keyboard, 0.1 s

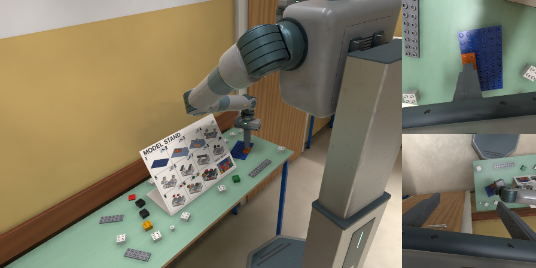R 385 287 1261, 0 100 0, -87 0 -50, 128. L 182 816 1185, 0 100 0, -89 0 45, 0. Base. Camera 853, -4 52 85, 100 8 0

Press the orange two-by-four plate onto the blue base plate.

L> f2 w1
